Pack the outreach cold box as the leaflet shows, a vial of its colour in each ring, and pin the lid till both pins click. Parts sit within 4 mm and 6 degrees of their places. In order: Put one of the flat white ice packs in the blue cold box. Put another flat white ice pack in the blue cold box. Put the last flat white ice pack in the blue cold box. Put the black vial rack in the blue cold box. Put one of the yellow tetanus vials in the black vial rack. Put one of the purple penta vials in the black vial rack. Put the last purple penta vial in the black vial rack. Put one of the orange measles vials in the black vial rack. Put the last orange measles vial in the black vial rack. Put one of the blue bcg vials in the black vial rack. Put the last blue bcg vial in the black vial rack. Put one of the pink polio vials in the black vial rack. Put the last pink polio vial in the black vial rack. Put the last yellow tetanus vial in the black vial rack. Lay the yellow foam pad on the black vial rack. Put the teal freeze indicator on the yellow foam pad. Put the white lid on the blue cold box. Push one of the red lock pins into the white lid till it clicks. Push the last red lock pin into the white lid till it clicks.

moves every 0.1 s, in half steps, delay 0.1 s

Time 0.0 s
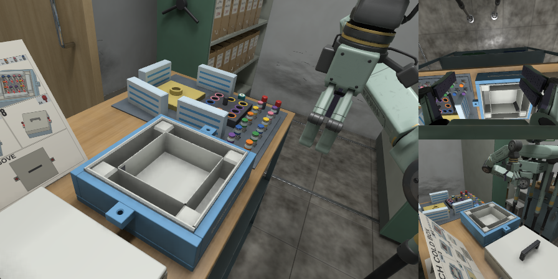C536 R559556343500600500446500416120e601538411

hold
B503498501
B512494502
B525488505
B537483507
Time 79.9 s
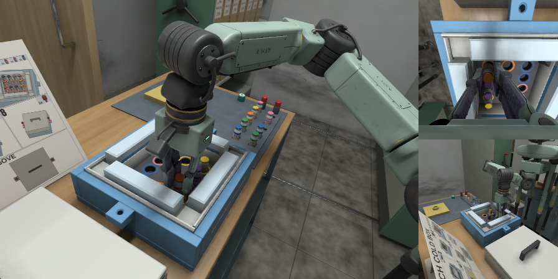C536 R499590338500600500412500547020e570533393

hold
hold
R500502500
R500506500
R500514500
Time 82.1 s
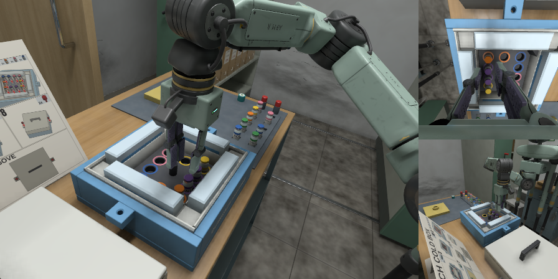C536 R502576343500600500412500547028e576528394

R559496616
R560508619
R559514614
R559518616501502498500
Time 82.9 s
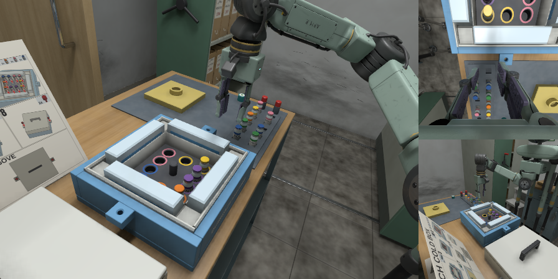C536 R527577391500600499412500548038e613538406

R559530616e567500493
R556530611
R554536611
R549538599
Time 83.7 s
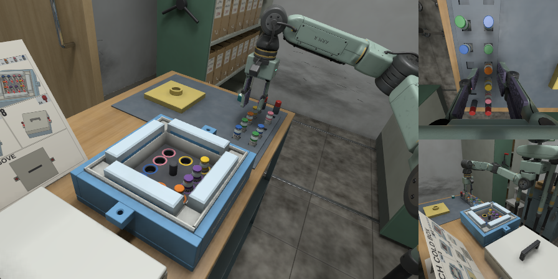C536 R550592434500600499412501547038e634548406

R500514500
R499506498
hold
hold
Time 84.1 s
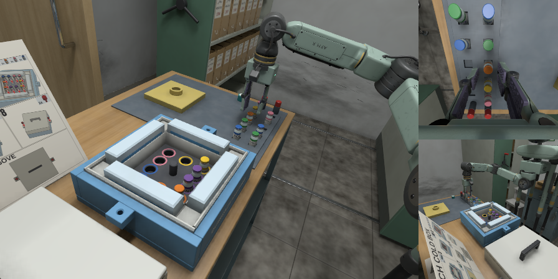C536 R550595435500600500412500547038e634548406

R500508500
R501516498
R501524498
R501528498
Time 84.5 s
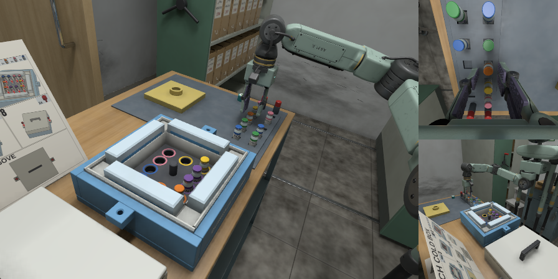C536 R550597435500600500412500547038e634549406

R500532500
R500528500500500500477
R500518500
R500508500
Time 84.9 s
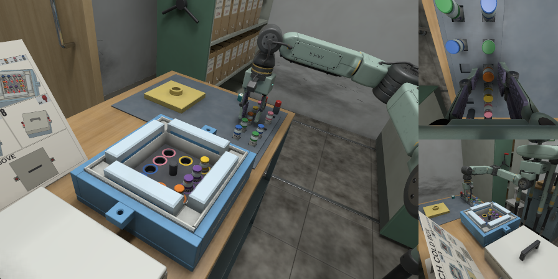C536 R550603435500600500412500547033e635553407

hold
hold
hold
hold
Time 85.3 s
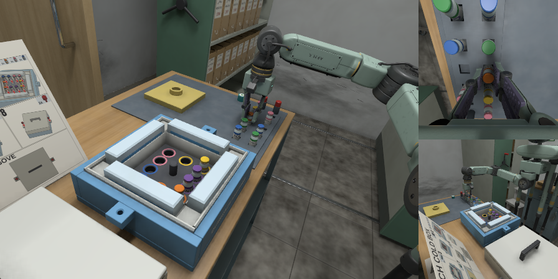C536 R550604435500600500412500547020e635553407

R500500500500500500493
hold
hold
R500480500
R497456497500500500504
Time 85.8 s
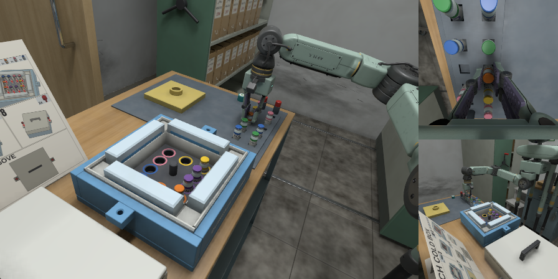C536 R550604435500600500412500547020e635553407

R487426481
R474408461
R457412435
R444434416
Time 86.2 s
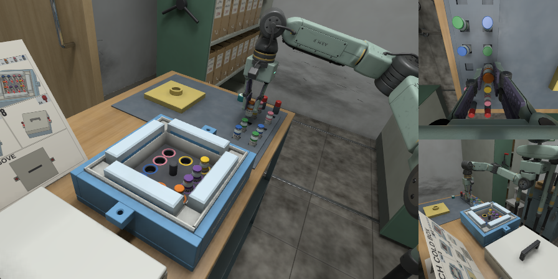C536 R547589431500600500412500547020e632545406

R434452402
R431466397
R428474394
R428478394
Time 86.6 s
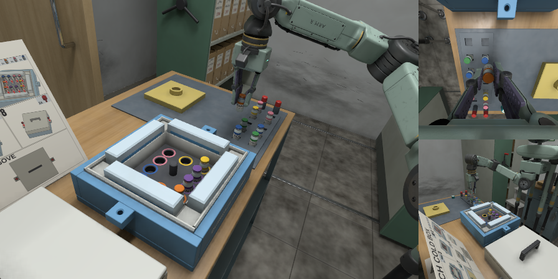C536 R533578411501600500412500547020e621537405

R426484392
R428488392
R428494392
R427498390
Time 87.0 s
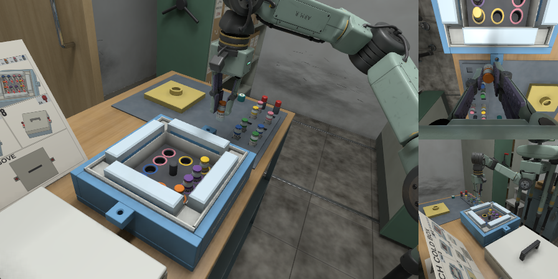C536 R516574385501600500412501547020e600531402

R427502390
R427506390
R430518393
R433530398
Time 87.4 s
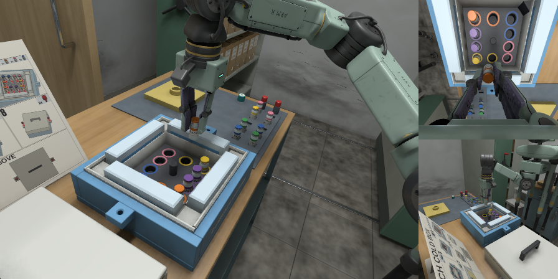C536 R500575361501600500412501547020e579528395

R443546413e418536473
R455558434e436548485
R476558463e464540495
R490544484
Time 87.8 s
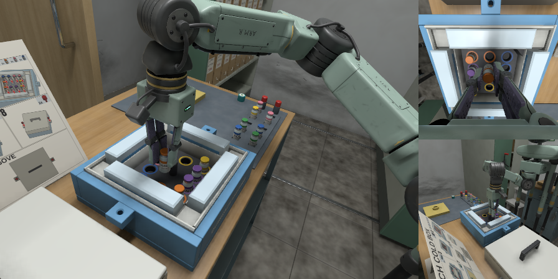C536 R489583346501600500412501547020e566534391

R497528497
R499516502
hold
hold
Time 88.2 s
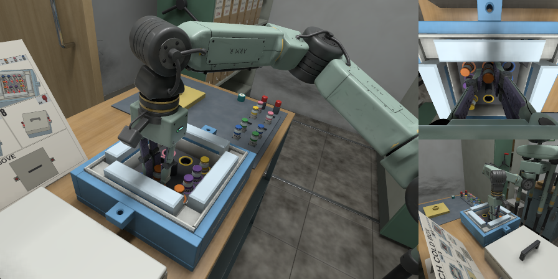C536 R488590344500600500412500547020e564537391

hold
hold
R500502500
R500504500
R500510500
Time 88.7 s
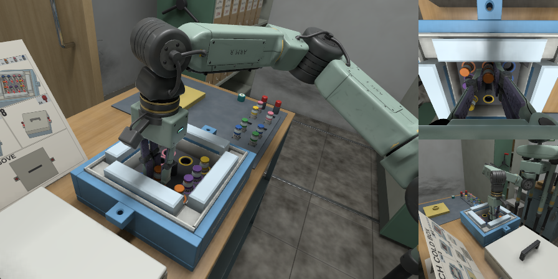C536 R488591344500600500412500547020e564537391

R500514500
R500518500
R500520500
R500520500
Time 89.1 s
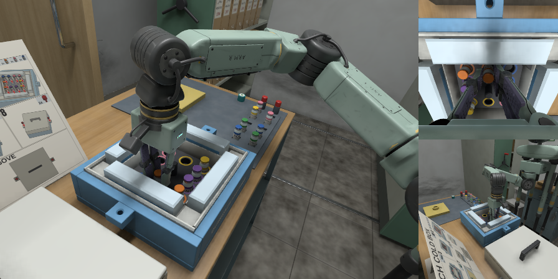C536 R488594344500600500412500547020e564539392

R500518500
R499512502
R499506502500500500515
R499504502500500500508
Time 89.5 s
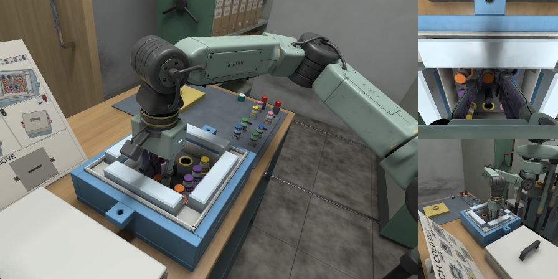C536 R488597344500600500412500547020e564540392

hold
hold
hold
hold
R501476498
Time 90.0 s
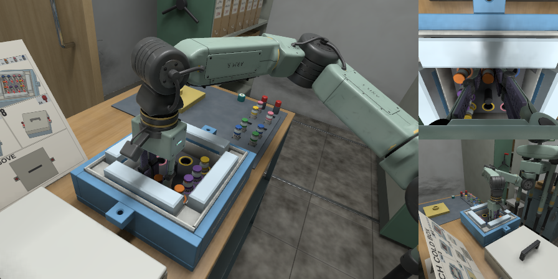C536 R488597344500600500412500547028e564541392

R502446501
R509414511500502500500
R520394529500508500510
R541404558500526500500
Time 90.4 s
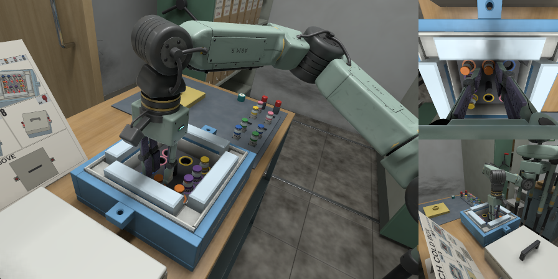C536 R489587345500600500412500548028e566536391

R560430583500548500500
R567462594501562498500
R562484590501566498500
R561496588501568498500
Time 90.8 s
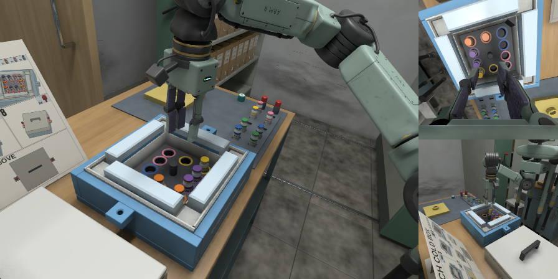C536 R500571360499600500430500572038e581527396

R558500583500568500500e573514529
R558508583500570500500e571522528
R559514581501568498500
R559518581501566498500
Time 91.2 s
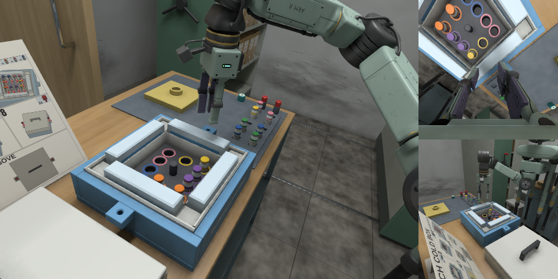C536 R513571378499600500475500597038e599529401

R558522583501566498500
R562534592500568500500
R564546593500562500500
R558560583500544500500
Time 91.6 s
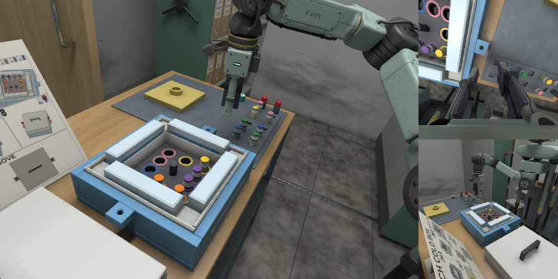C536 R526576397500600500525500597038e615529403

R548570567501528498500
R531566543500514500500
R516554522
R506534508
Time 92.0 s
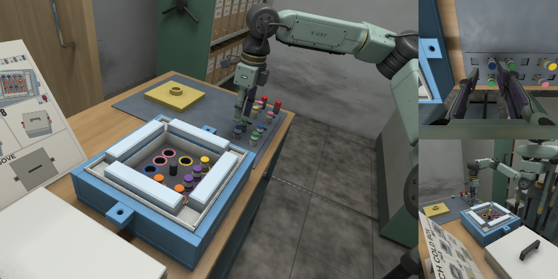C536 R537590411500600499548501588038e627535404

R504518501
R500506500
R500502500
hold
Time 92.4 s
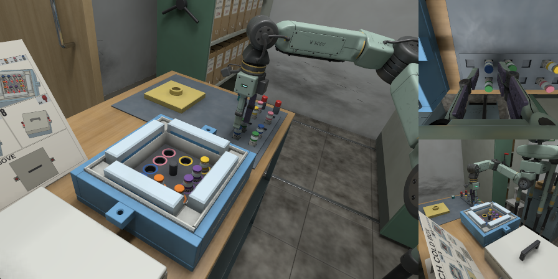C536 R538595412500600500548500588038e628537405

hold
R500508500
R500516500501498498500
R500524500
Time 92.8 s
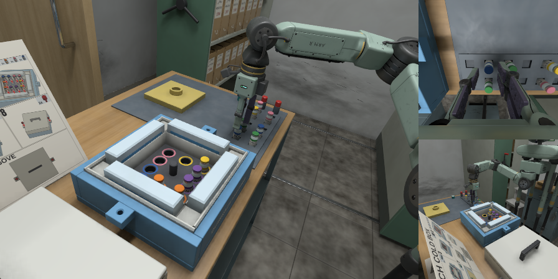C536 R538596412500600500548500588038e628537405

R500528500
R500530500
R500528500500500500476
R500518500
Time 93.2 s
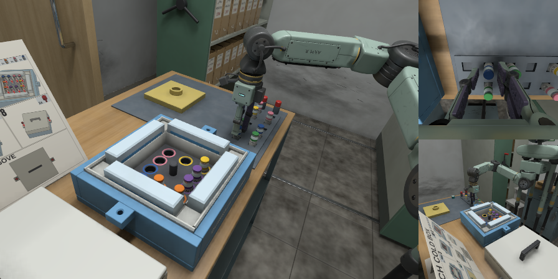C536 R538602412501600500547500588038e627540406

R500508500
R500502500
hold
hold
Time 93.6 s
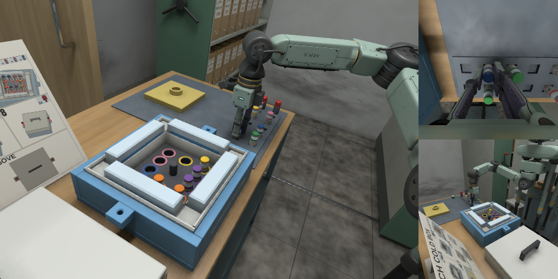C536 R538604412501600500547500588021e627541406

hold
R500500500500500500493
hold
R500500500500500500504
hold
R500496500
R500478500
